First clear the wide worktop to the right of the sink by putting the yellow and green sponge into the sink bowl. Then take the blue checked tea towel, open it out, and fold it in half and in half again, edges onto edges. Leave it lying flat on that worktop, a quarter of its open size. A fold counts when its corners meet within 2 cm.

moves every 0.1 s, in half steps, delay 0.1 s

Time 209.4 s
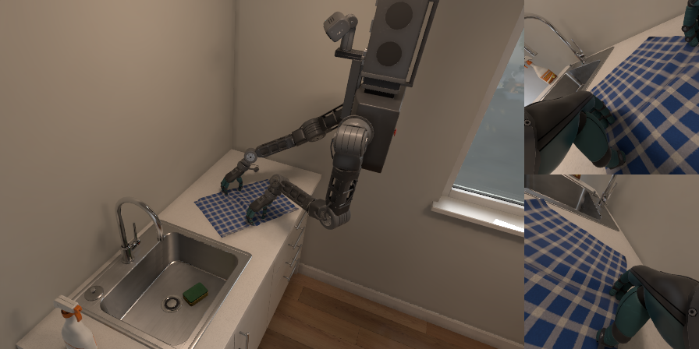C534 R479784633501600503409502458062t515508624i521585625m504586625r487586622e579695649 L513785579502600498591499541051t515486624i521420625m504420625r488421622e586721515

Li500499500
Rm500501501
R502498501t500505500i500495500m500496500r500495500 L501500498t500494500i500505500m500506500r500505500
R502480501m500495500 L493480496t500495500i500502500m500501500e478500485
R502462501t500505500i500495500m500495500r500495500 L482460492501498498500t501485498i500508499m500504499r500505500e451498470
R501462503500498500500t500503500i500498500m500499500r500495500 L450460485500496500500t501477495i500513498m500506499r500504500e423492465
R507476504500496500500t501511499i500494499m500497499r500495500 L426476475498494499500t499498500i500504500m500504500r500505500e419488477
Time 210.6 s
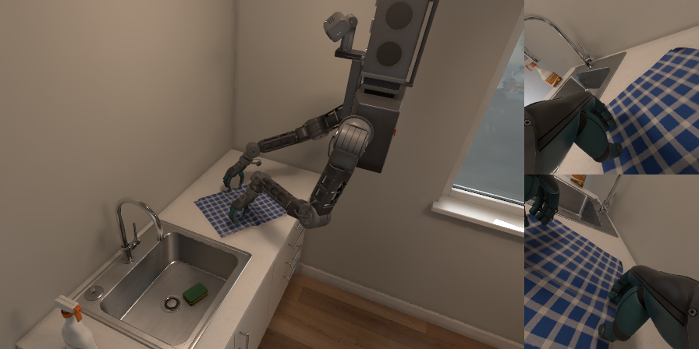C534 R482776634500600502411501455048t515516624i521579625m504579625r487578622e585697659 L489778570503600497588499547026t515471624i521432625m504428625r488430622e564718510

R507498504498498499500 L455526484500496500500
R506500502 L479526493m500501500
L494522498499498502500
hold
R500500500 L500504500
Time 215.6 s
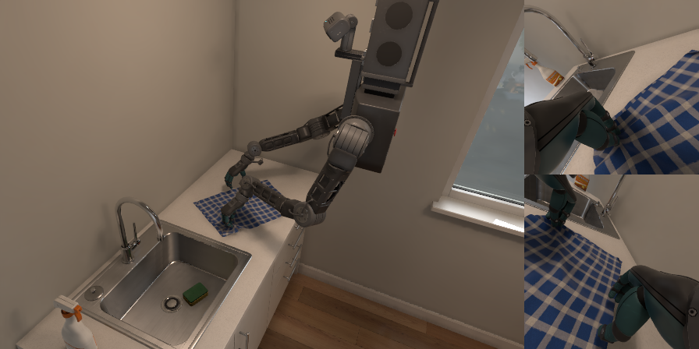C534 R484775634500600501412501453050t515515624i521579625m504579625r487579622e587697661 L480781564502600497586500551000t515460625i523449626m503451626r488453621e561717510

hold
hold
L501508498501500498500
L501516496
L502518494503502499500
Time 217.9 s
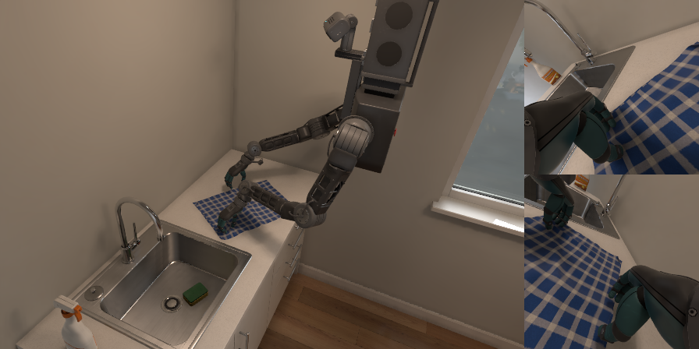C534 R483775634500600501412501453050t515515624i521579625m504579625r487579622e587697661 L478785560503600498587498550032t515477625i521429625m504430625r488429621e561717509

L497502497
L497502497
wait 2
Li500499501
L502498501t500506500i500493501m500494500r500494500
L508476502t500509499i500487500m500491500r500491500
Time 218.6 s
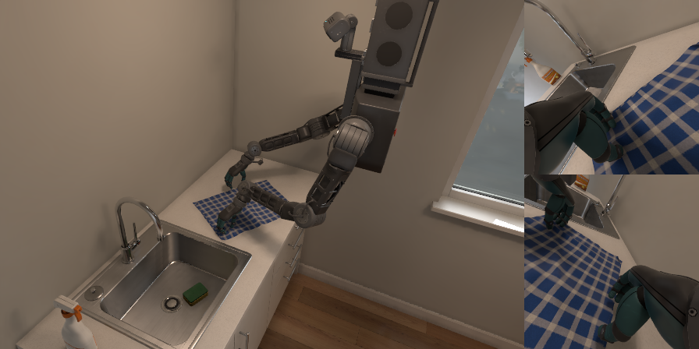C534 R483775634500600501412501453050t515515624i521579625m504579625r487579622e587697661 L478785560503600498587498550032t515477625i521431625m504430625r488429621e560717509

L520456508t500508500i500487500
R501502496500498500500 L549456524500498500500i500495500
R501506490501496503500 L579472535i500501500
R502508488501496503500 L598486541500498500500i500503500
R500508487500496500500 L601494540499496502500e546510502
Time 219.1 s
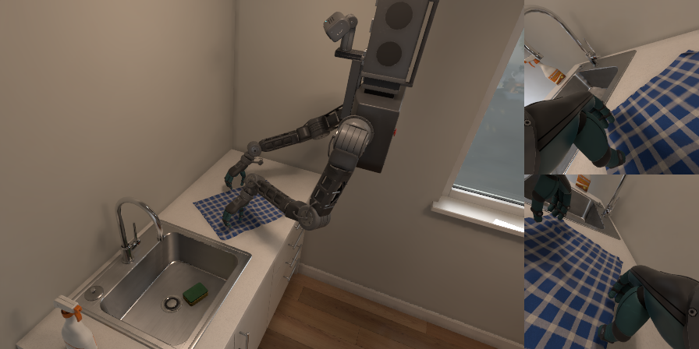C534 R483776633499600502413500451050t515515624i521579625m504579625r487579622e587698660 L491776565503600498586498551051t515486625i521419626m504421625r488420621e569719508

R497506489500496500500 L600498544e526504498
R497508489500496500500 L596502541497498501500e523504501
R497516489 L582516532498498499500e527504508
R500524492500498500500 L563530526500498500500
R500522494499498502500 L533534515
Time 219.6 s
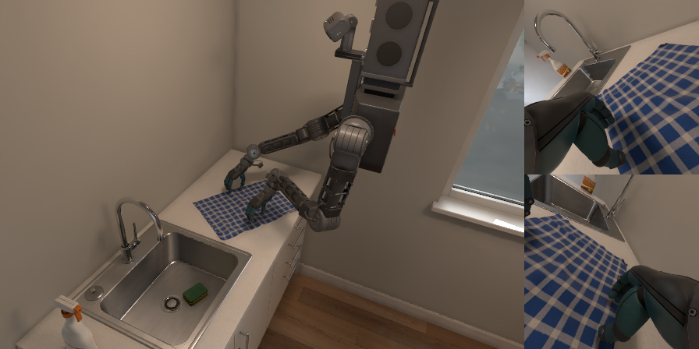C534 R483779630499600502414500449050t515515624i521579625m504579625r487579622e585698656 L515778575502600497585500553050t515486625i521420626m504421625r488420621e577720509

R499518496 L513528506
R498510499 L500516500
hold
hold
hold
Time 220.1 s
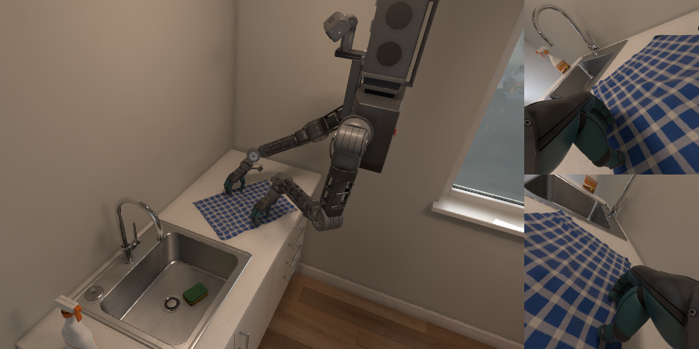C534 R483782629498600501415499448050t515515624i521579625m504579625r487579622e584698654 L518783577502600497585500553050t515486625i521420626m504421625r488420621e578720510

R500502500
R500504500 L500504500
R500506500 L500506500
R499506502 L500506500
R499506502 L500506500
R500506500 L500506500
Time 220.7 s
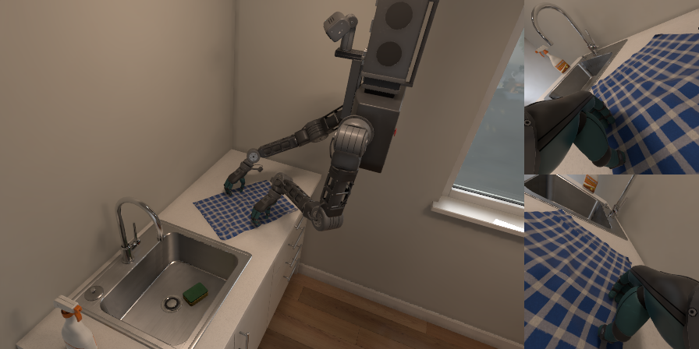C534 R483784630499600501415499448050t515515624i521579625m504579625r487579622e584698653 L518784576502600497585500553050t515486625i521420626m504421625r488420621e578720510

R500506500 L500506500
R500506500 L500506500
R500506500 L500508500
R502508501 L500508500
L503508499
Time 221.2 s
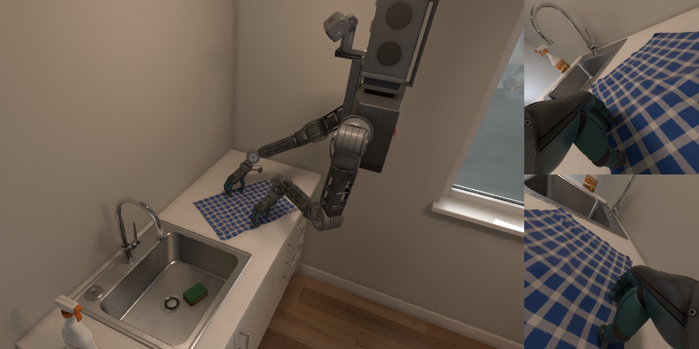C534 R483785630498600501415499448051t515514624i521579625m504579625r487579622e583697652 L518785577501600497585500553050t515486625i521421625m504421625r488420621e578720510

hold
Rt499501500
hold
Rt499502500 Lt501499499i501499500
Rt499506500i500495500m500496500r500495500 L503508499t501494499i501505500m500505500r500505500
R501508498 L501508498t501495500
R499506497501500498500i500495500m500495500r500494500 L499508496t500495500r500505500
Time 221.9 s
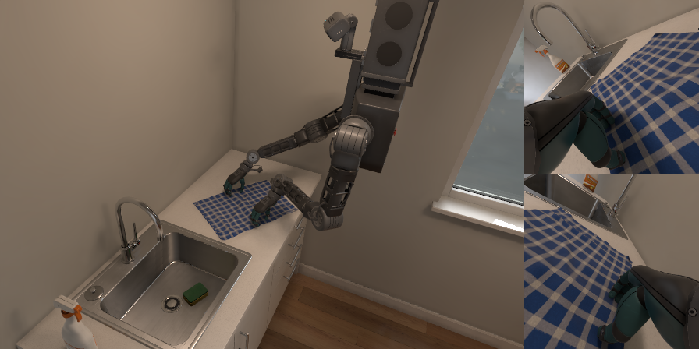C534 R482785629499600501414499448048t515514624i521577625m504577625r487577622e582697651 L517785576501600497585501553046t515484624i521423625m504424625r488423621e578720510

R499506497t500505500i500496500m500496500r500494500 L497508495t500496500i500505500m500505500r500505500
R499508497i500496500m500496500r500494500 L498508493t500496500i500505500
R499508497t500504500i500496500m500496500r500494500 L498506493t500496500i500504500m500504500r500504500
R499506497t500505500i500496500m500496500r500494500 L498508493t500496500i500504500m500504500r500504500
R499508497i500497501m500496501r500494500 L497508495t500496500i500504500m500504500r500504500
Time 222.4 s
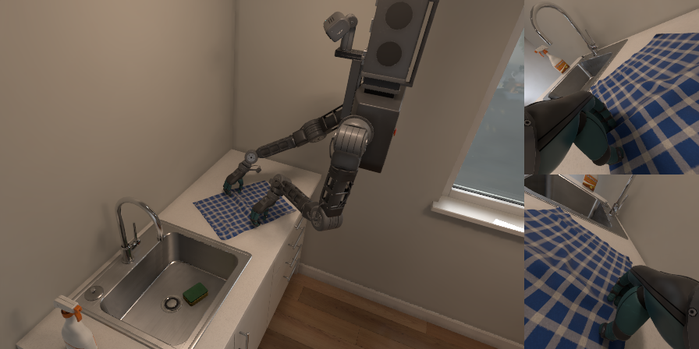C534 R481785629499600502414500448037t515518624i521570625m504570625r487568622e580696649 L516785576501600498585501553034t515479624i521429625m504430625r488430621e577720510

R499508496t501506500i500496501m500496501r500494500 L498508493t500496500i500504500m500504500r500504500
R499508496i500496500m500496500r500494500 L498508493t501496500i500504500m500504500r500504500
R499508497t500506500i500495500m500495500r500494500 L498508493t501495500m500504500r500504500
R499508497t500506500i500495500m500495500r500494500 L498508493t501495500i500503500m500504500r500504500
R499506496t500507500i500496500m500496500r500494499 L496508492t501495500i500503500m500504500r500504500
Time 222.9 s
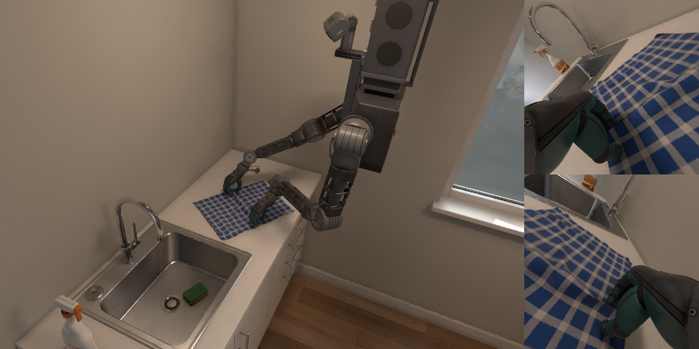C534 R479785628499600502415500448026t515522625i521563625m504564625r487559622e578694646 L514785575501600498585500553025t514476624i521435625m504436625r488435621e577720509

R499506496t500507500i500495500m500495500r500494499 L496508492t500495500i500503501m500504500r500504500
R499508496t500507499i500495500m500495500r500494500 L496508492t500494500i500502501m500504500r500504500
R499508496t500508499i500495500m500495500r500495500 L498508493t501493500i500503501m500504501r500504500
R499508496t501503499i500495500m500495500r500495500 L498508493t501493499i500504500m500505500r500504500
Ri500495500m500495500 L498508493t501498499i500504500m500505500r500504500
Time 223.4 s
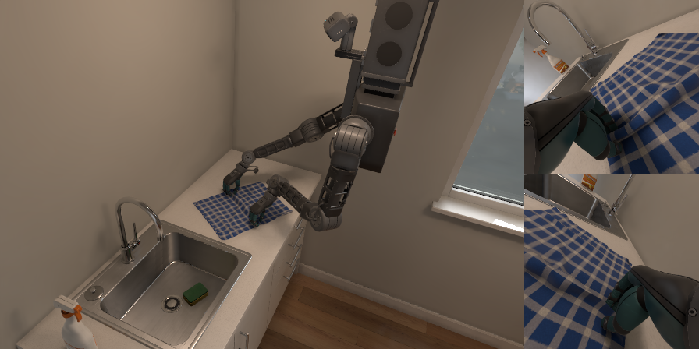C534 R478785627499600502415500448012t514528625i521555626m504555625r487550622e575692642 L513785574501600498585500553014t514471625i521442625m504442626r488442621e576720509

R503506499i500495500m500495500 L500508494i500504500m500506499r500504500
R504506499i500495499m500495500 Li500504501m500505500r500505500
Ri500495499m500495500 Li500504501m500505500r500505500
Rt501511498i500494498m500498499 Li500505500m500505500r500505500
Rt502521494i499489495m500496497 Lt501493499m500502499r500504500
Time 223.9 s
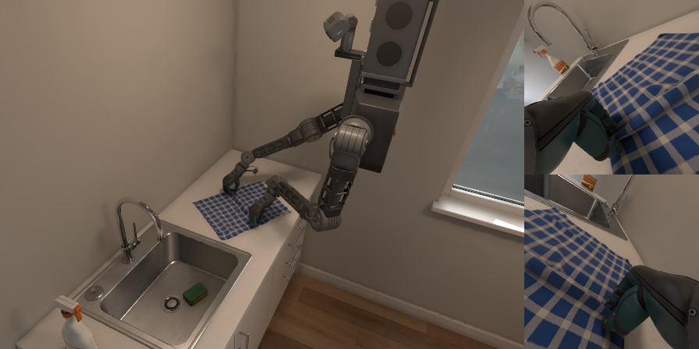C534 R477785626499600502415500448005t515529624i521549625m504548625r487547622e574691641 L512785573501600498585500553008t515472625i521449626m504450626r488449622e576720509

Rt503529490i498485493m501494496 Lt502483496i500509497m500504498
Lt503473491i499514494m500506496
Lt503472490i498516493m501508496
Lt503474490
Rt502527489m500492496 Lm501508496
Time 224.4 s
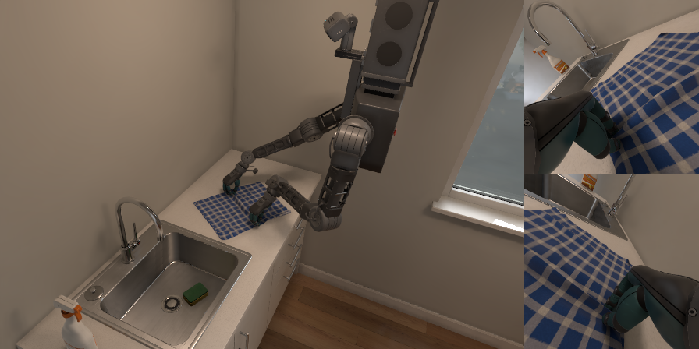C534 R477785626499600502415500448001t516533624i521549625m505549625r487547622e574691641 L512785573501600497585500553000t515467624i523452625m504451625r488453622e576720509

Lt503474490i496515493m500509496
hold
R502494501i498483492 L503494497t503473490
R502474501499498502500e523514547 L505476497500498500500i497516493m501509496
R501452503e531512568 L503454499499498502500
R503438503497496501500e529506568 L498438499499498504500t503473489i497517492
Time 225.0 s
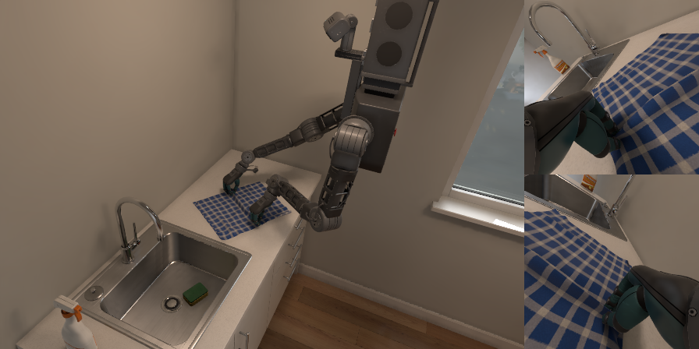C534 R477782626499600501415500448001t516533624i521549625m505549625r487547622e576693646 L513783573501600498584500554000t515466624i522451625m504451626r488453622e576720508

R502432501495496503500e524500558 L497432495499498504500
R503430503495496503500 L496430492501498504500
R505422504497502503500 L492424493501504504500t503472489
R506412502497512503500 L485414489499512504500
R508404502497518503500 L478406485497518503500e469492472
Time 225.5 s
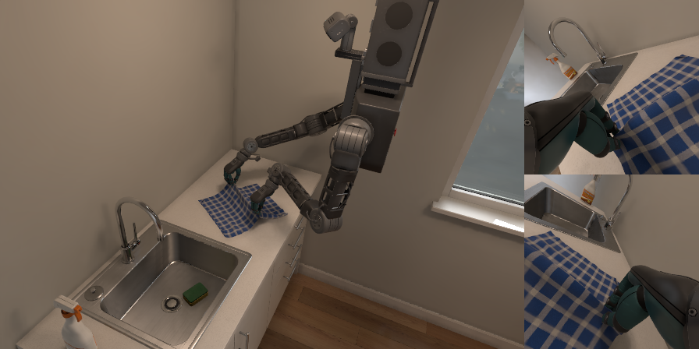C534 R478764626496600499416496446001t516533624i521549625m505549625r487547622e583693661 L511764572498600498584503554000t515466624i522451625m503452626r488453622e576720505

R510400503497520503500e529498541 L472402483497522503500e462488467
R517402499497522503500 L462406480498524506500e460486469
R530408492497524503500 L453412477499524504500e457482470
R531430489499528504500 L450430480499526504500e458480468
R524454489499532502500 L454450486499532502500
